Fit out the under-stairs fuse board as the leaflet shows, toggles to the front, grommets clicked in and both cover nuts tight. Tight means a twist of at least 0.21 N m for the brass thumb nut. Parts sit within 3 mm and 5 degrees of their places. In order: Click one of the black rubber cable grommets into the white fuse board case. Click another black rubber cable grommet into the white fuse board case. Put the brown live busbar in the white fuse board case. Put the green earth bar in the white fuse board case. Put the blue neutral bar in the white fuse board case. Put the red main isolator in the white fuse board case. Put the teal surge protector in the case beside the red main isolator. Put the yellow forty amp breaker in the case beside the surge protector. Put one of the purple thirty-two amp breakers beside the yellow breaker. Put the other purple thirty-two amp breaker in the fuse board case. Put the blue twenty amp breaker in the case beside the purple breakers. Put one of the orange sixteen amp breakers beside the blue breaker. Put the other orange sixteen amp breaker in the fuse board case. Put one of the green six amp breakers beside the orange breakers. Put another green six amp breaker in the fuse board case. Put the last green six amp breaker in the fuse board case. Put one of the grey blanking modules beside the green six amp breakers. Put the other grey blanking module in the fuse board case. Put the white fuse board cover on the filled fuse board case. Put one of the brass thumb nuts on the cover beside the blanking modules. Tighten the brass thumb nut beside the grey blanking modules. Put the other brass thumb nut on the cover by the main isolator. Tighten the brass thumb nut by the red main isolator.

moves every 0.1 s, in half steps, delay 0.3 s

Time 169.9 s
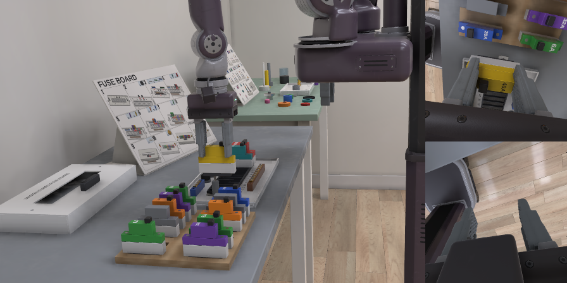C513 R591576692500600500539500592058e592449684 L501572533500600499403500525044e506445532

L498496552
L499498554
L499498554
L502496554
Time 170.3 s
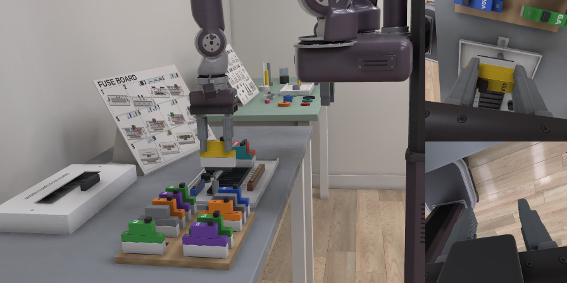C513 R591576692500600500539500592058e592449684 L501572544500600499403500525044e507445542

L503498555
L505502554
L506506553
L511510552
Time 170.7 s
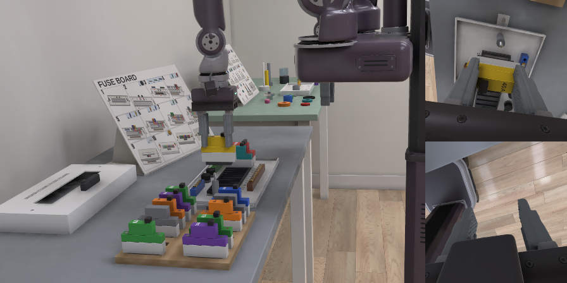C513 R591576692500600500539500592058e592449684 L502572555500600499403500525044e508446552

L514512552
L512510550
L511508552
L512508550
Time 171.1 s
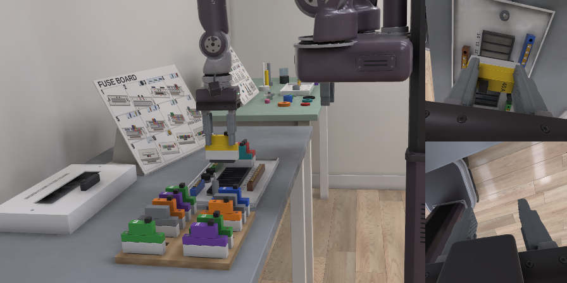C513 R591576692500600500539500592058e592449684 L504575567500600499403500525044e510448562

L509510550
L508512552
L509512550
L509510550
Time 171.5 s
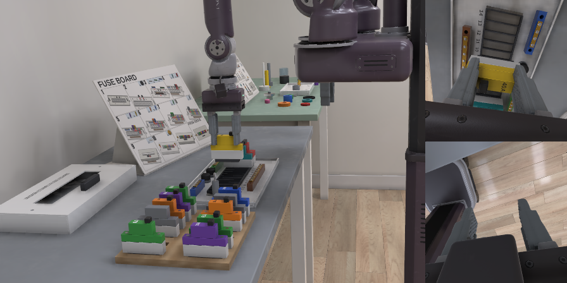C513 R591576693500600500539500592058e592449684 L507577577500600499403500525044e513450572

L511510549
L511510549
L511510552
L511512549
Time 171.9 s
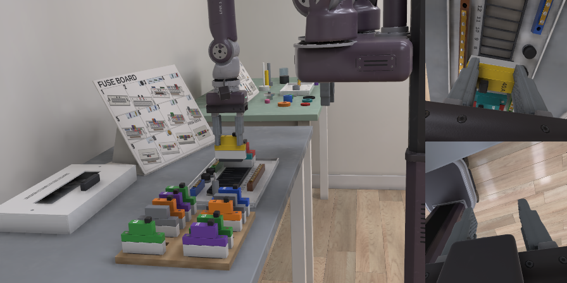C513 R591576693500600500539500592058e592449684 L509580588500600499403500525044e514453582

L511516546
L509518540
L505520527
L501520513
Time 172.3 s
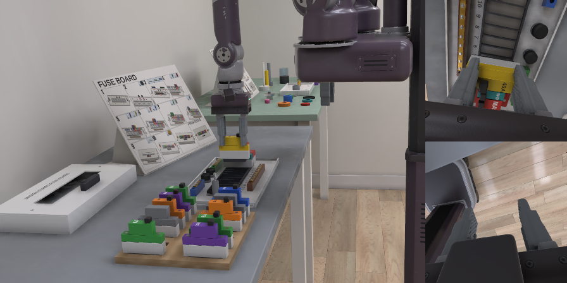C513 R591576693500600500539500592058e592449684 L512583598500600499403500525044e517456591

L498514504
L500510500
L502504499e506508489
Le506504489
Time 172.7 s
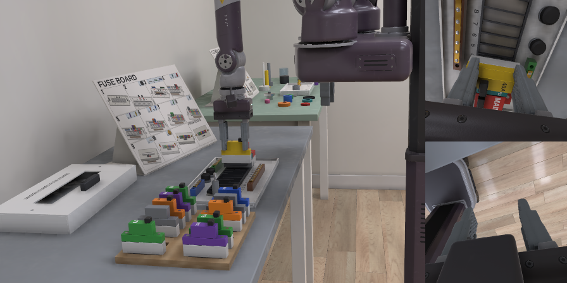C513 R591576693500600500539500592058e592449684 L513588603500600499403500525044e518461596

Le506502489
Le506502489
hold
hold
hold
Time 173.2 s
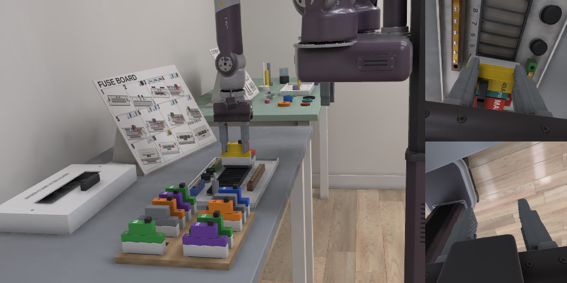C513 R591576693500600500539501592058e592449684 L513589604500600500403500525044e518462597

L503502500
L503504503
L503504503
L501504502
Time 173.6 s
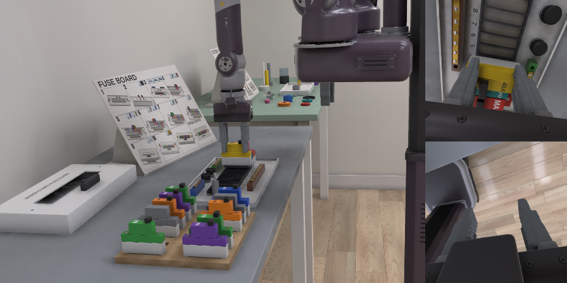C513 R591576692500600500539500592058e592449684 L513589604500600500403500525044e518463597

L502504499
L502504496
L500504497
L502506499
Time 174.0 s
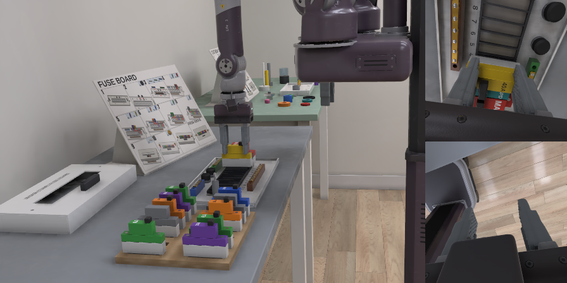C513 R591576693500600500539500592058e592449684 L513590605500600500403500525044e518464598

L503506497
L502504499
L502506499
L502508499
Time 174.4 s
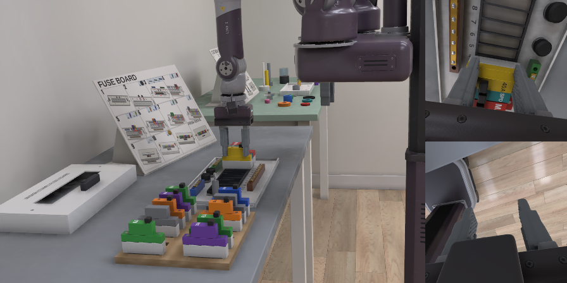C513 R591576692500600500539500592058e592449684 L513592605500600500403500525044e518465598

L502498499
hold
hold
hold
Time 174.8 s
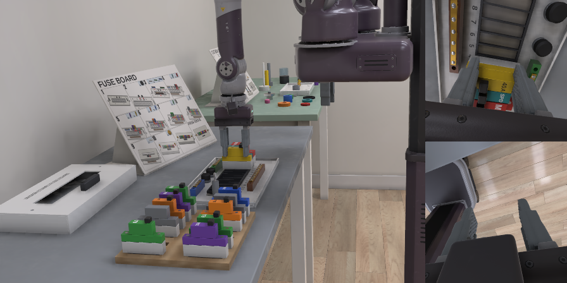C513 R591576692500600500539500592058e592449684 L513592605500600500403500525044e518465597

hold
hold
L500496497500500500515
L502494496500500500514
L500492497
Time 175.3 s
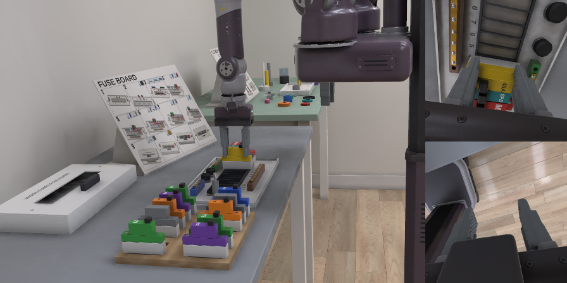C513 R591576692500600500539500592058e592449684 L513592605500600500403500525044e518465598

hold
hold
L502498499
hold
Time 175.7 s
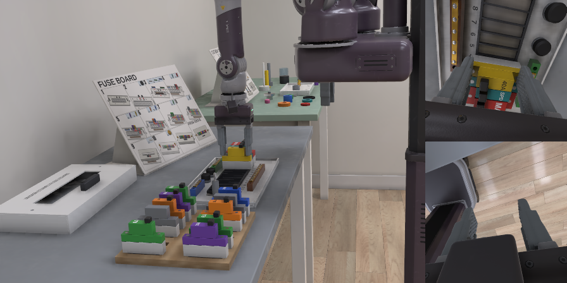C513 R591576692500600500539500592058e592449684 L513591604500600499403500525058e518464598

hold
hold
L500492497502500499504
L500484497
L500474497
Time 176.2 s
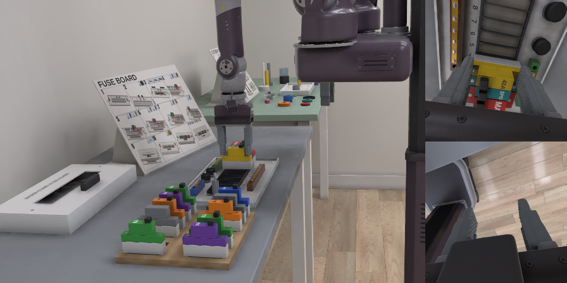C513 R591576693500600500539500592058e592449684 L513591605500600499403500525058e518464598

L499464496
L498458491
L497454484
L493462471
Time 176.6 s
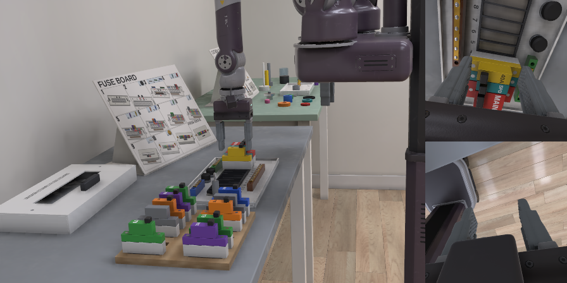C513 R591576692500600500539500592058e592449684 L513587605500600500403500525062e518461597

L485478452498500501500
L480492438
L476498428
L474498425
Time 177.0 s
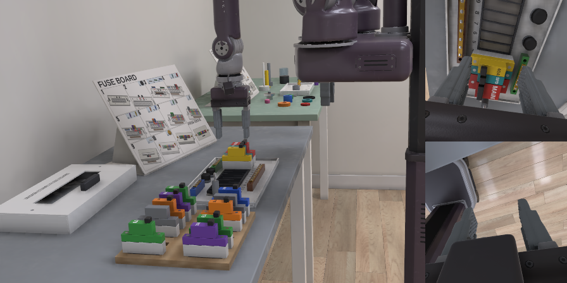C513 R591576693500600499539501592058e592449684 L511578601500600500403500525062e518452593

L472500423
L472502423
L474504422
L474502422
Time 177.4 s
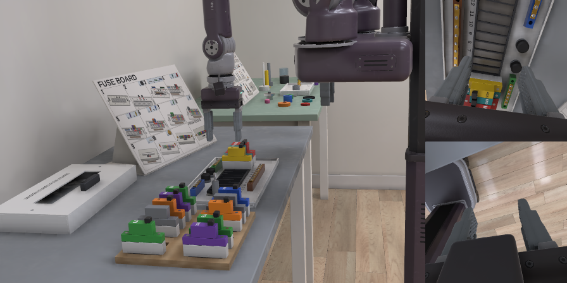C513 R591576692500600499539501592058e592449684 L505577587500600500403500525062e512451583

L471500422
L471500422
L472500426
L471502427
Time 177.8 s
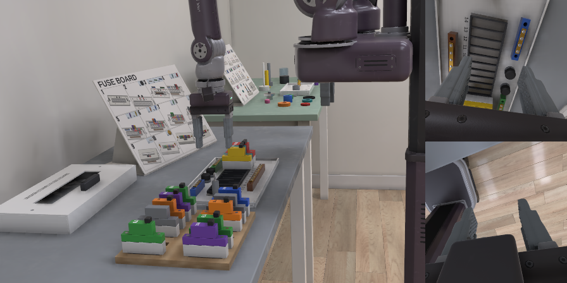C513 R591576692500600499539501592058e592449684 L498578571500600500403500525062e503451571

L471500427
L471500424
L472502426
L472502423
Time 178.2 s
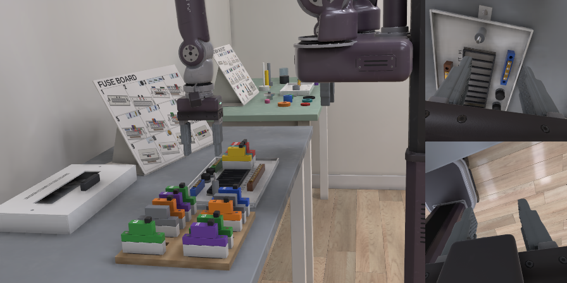C513 R591576692500600500539501592058e592449684 L492578556500600500403500525062e497451556

L472500423
L468498424e503504436
L465498427
L465500427
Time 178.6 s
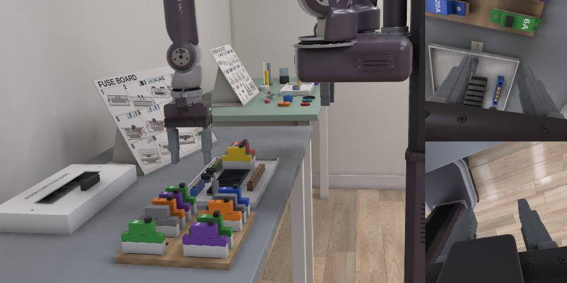C513 R591576692500600500539501592058e592449684 L486578538500600500403500525062e494452538

L466508428
L470520436
L481540458
L493554480
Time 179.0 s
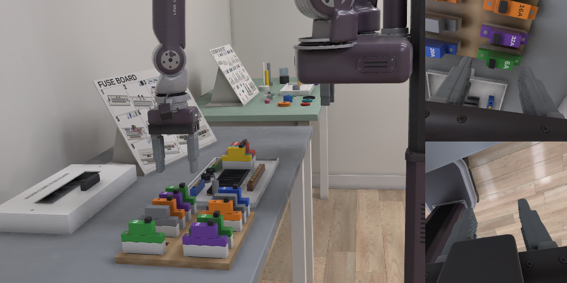C513 R591576692500600500539500592058e592449684 L479579525500600500403500525062e494453529

L499552493
L500540497
L502526499
L503516497
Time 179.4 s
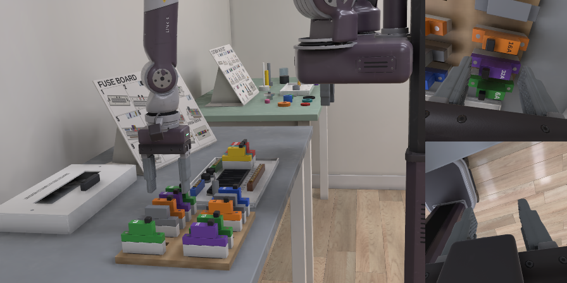C513 R591576692500600500539500592058e592449684 L476588518500600500403500525062e491461522

hold
hold
hold
hold
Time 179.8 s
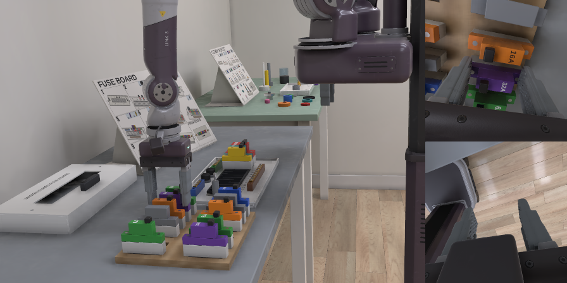C513 R591576692500600500539500592058e592449684 L476593518500600500403500525062e489467521

hold
L501498502
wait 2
L503500500500500500460
L503500500500500500460
L502498499500500500460
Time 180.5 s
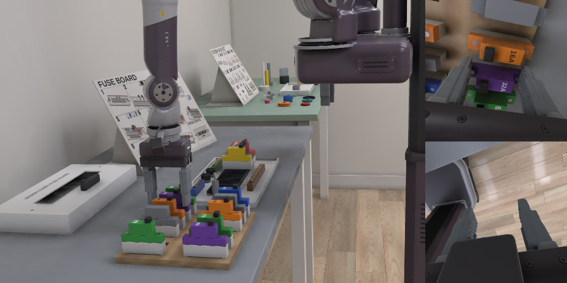C513 R591576692500600500539500592058e592449684 L476593518500600500403500525062e489467521

L502498499500500500490
L502498499500500500490
L502498499500500500490
hold
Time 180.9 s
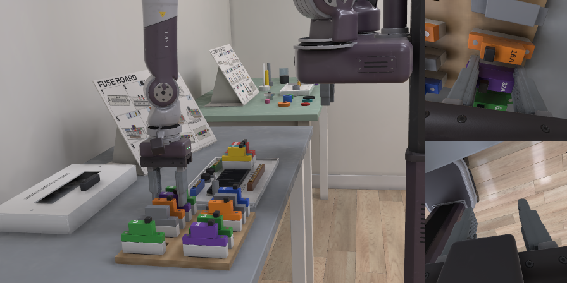C513 R591576692500600500539500592058e592449684 L476593518500600500403500525044e489467521

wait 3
L501494502
L501488502
L501480502
L498476501
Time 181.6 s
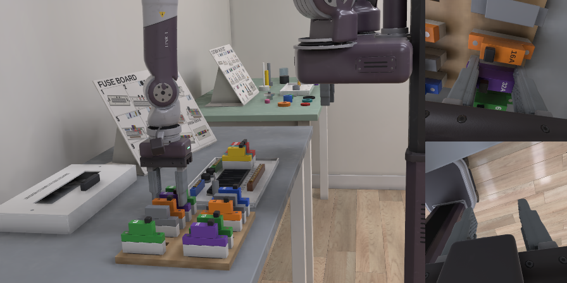C513 R591576692500600500539500592058e592449684 L476593518500600500403500525044e489467521

L484474503
L471478507
L458488510
L452496513
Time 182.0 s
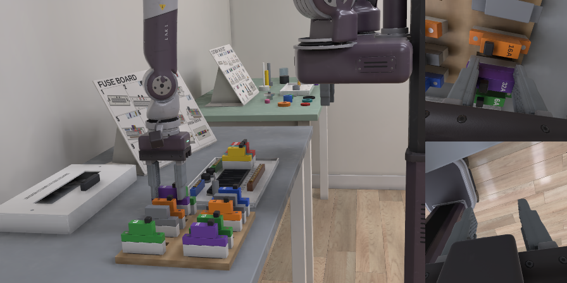C513 R591576692500600500539500592058e592449684 L474588518500600500403500525044e490463522

L447498512
L445496511
L445494511501500502500
L449492515
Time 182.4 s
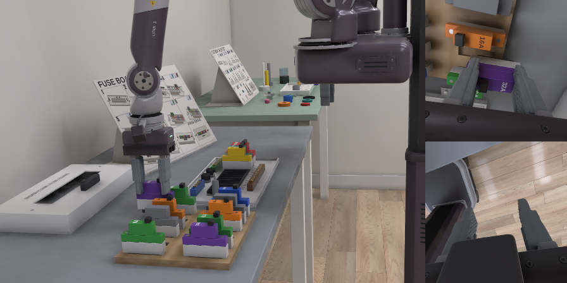C513 R591576692500600500539500592058e592449684 L464587521501600500403501525044e488464525

L464492526
L483496541
L501496550
L512494553
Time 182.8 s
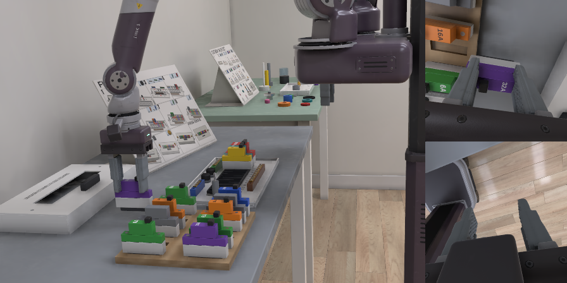C513 R591576692500600500539500592058e592449684 L455586524501600500403500525044e487467528

L519494552
L522496552
L525498550
L527496548
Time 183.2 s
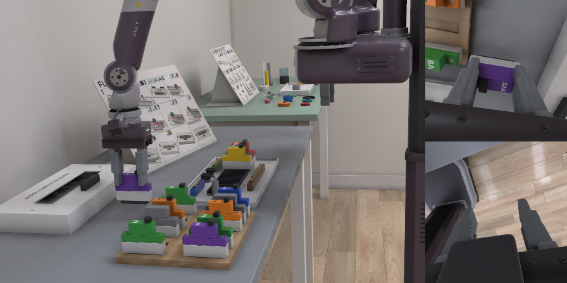C513 R591576692500600500539500592058e592449684 L455586534500600500403500525044e486466535

L534498548
L535500546
L538500541
L542498535
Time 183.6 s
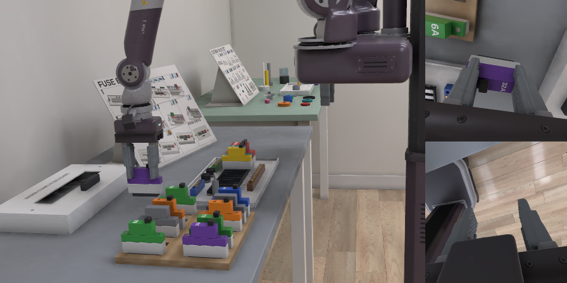C513 R591576692500600500539500592058e592449684 L461585546500600500403500525044e488464544

L542496532
L545496533
L546496531
L547498533
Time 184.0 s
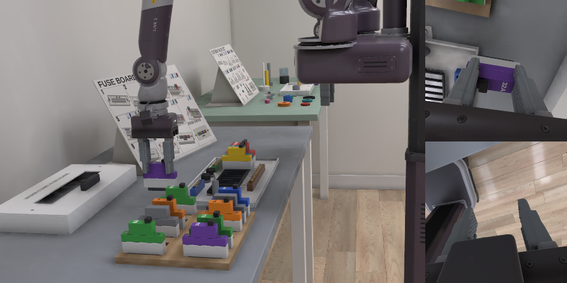C513 R591576692500600500539500592058e592449684 L469585555500600500403500525044e490462551

L546498534
L543500534
L545498533
L546498531
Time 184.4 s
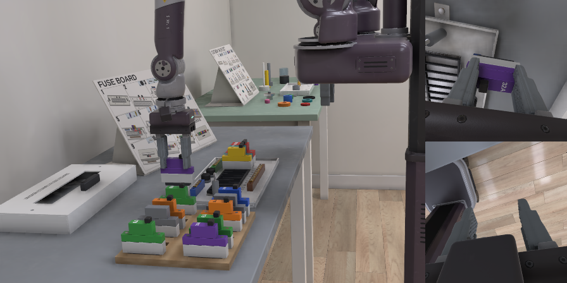C513 R591576692500600500539500592058e592449684 L477585561500600500403500525044e492460556

L546496531
L548496530
L545496530
L543498531
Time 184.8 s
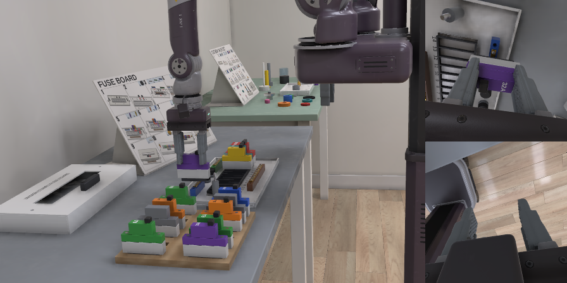C513 R591576692500600500539500592058e592449684 L488585569500600500403500525044e497459565

L543496531
L545496533
L539498535
L537500536
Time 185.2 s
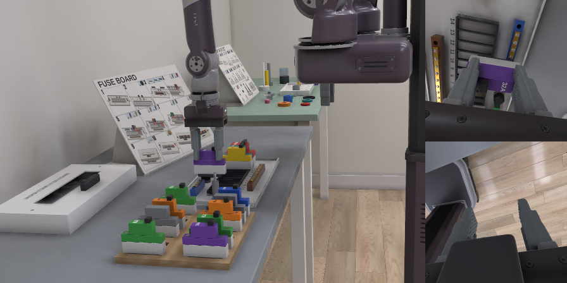C513 R591576692500600500539500592058e592449684 L497585575500600500403500525044e501458571

L534500539
L533498543
L525498547
L520498547
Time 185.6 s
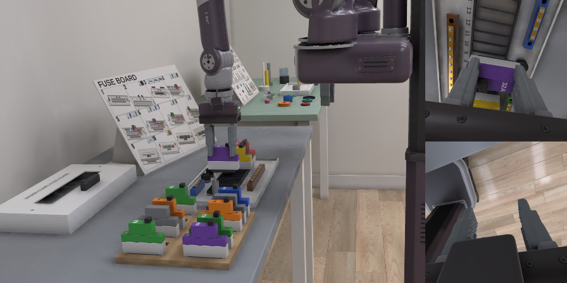C513 R591576693500600500539500592058e592449684 L505585583500600500403500525044e507458579

L514500546
L513504542
L509510532
L504512520
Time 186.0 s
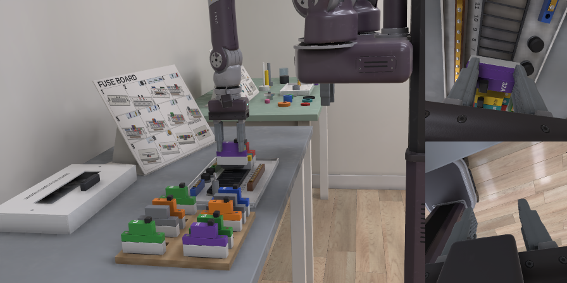C513 R591576693500600500539500592058e592449684 L510585593500600500403500525044e514458587

L502512509
L500508500
L500504497
hold
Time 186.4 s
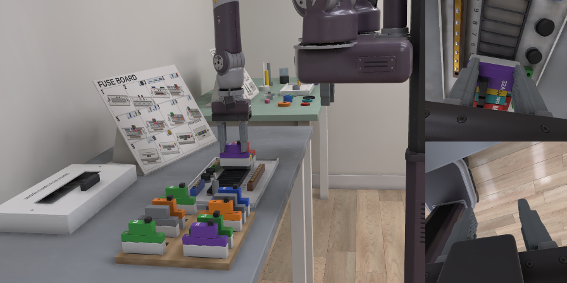C513 R591576693500600500539500592058e592449684 L512588600500600500403500525044e517461592

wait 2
L502498499
L503500500
L504500502
L503500500
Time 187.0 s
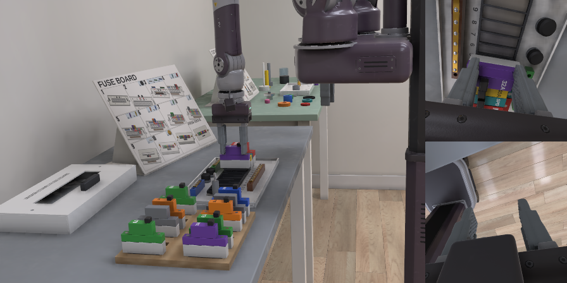C513 R591576693500600500539500592058e592449684 L512589600500600500403500525044e517462593

L502502499
L502504496
L502504496
L503506497
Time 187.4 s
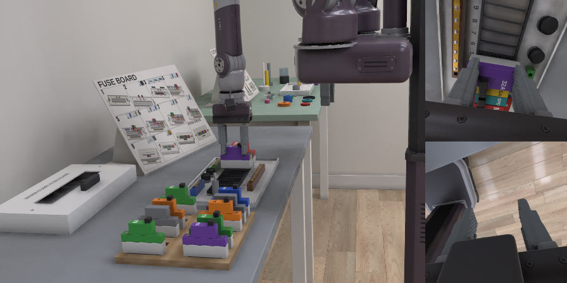C513 R591576693500600500539500592058e592449684 L512589600500600500403500525044e517463593

L502506499
L502504499
L502504499
L502506499
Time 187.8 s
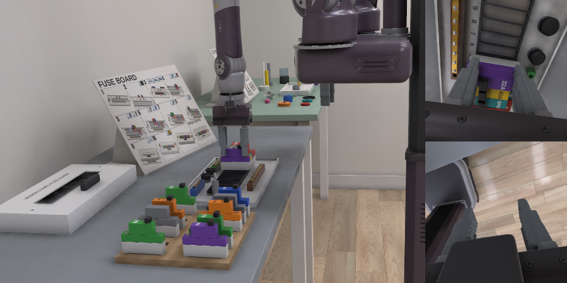C513 R591576693500600500539500592058e592449684 L512590600500600500403500525044e517464593

L502508499
L502498499
hold
hold
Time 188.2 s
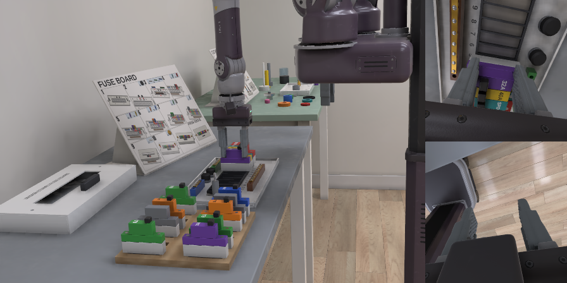C513 R591576692500600500539500592058e592449684 L512591600500600500403500525044e517465594

hold
hold
hold
L502496499500500500514
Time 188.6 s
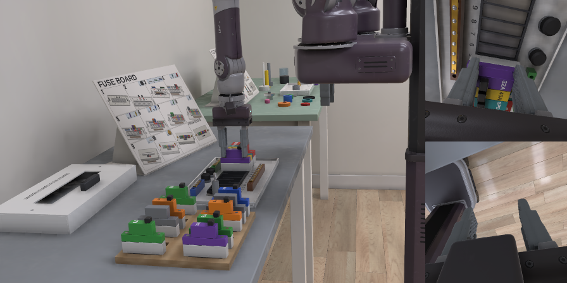C513 R591576693500600500539500592058e592449684 L512591600500600500403500525044e517464593

L502494499
L503492497
L502494496e495494504
L500496497
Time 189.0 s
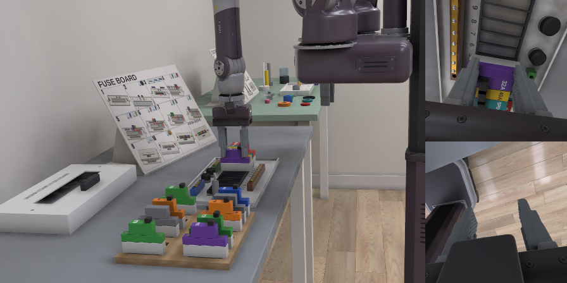C513 R591576693500600500539500592058e592449684 L512591600500600500403500525051e517464594

hold
hold
hold
hold
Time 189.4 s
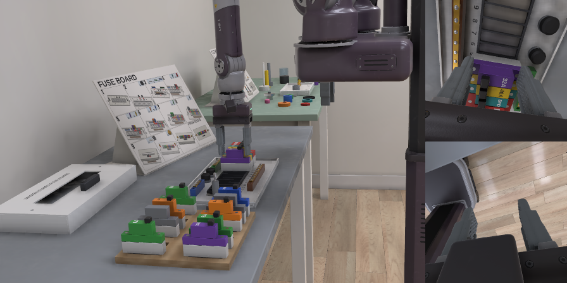C513 R591576693500600500539501592058e592449684 L512590600500600500403500525058e517463594

hold
L500498497
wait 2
L500492497500500500504
L500484497
L500472497e512476487
L502462496
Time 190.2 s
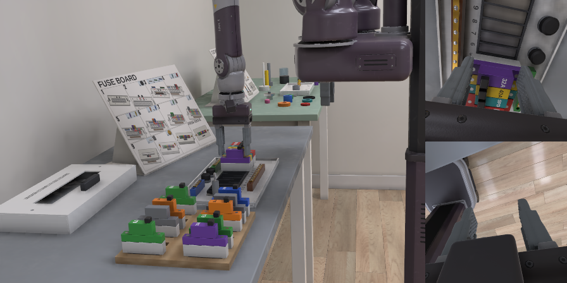C513 R591576693500600500539500592058e592449684 L512590600500600500403500525058e517463594

L501452483
L497452466
L492470443
L489490424
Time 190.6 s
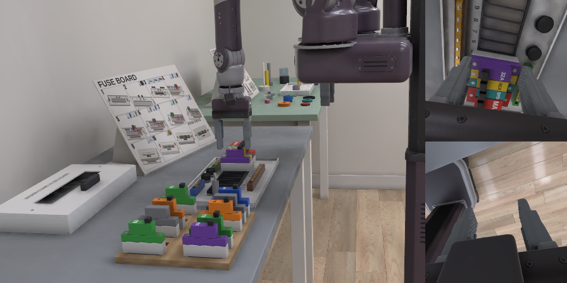C513 R591576692500600500539501592058e592449684 L512585600500600500403500525062e519458591

L488502417e459498456
L487504416
L490502416
L491500414
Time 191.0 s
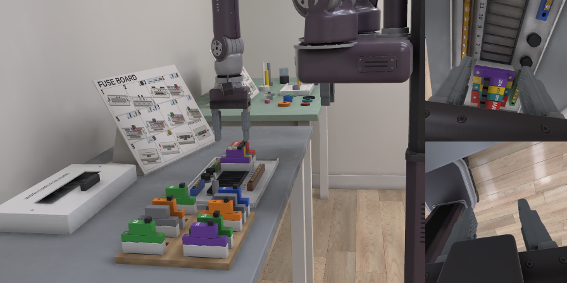C513 R591576692500600499539501592058e592449684 L510578590500600500403500525062e516452584

L492498412
L490500413
L489500411
L489500411
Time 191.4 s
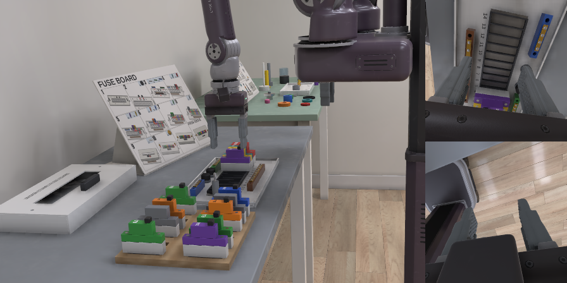C513 R591576693500600500539501592058e592449684 L508579572500600500403500525062e507452572

L487500413
L489502414
L490502413
L490500413
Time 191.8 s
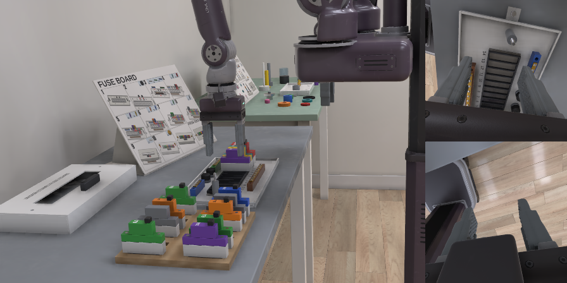C513 R591576692500600499539501592058e592449684 L505579552500600501403500525062e500452550

L489498414
L489496414
L489498414
L490500413
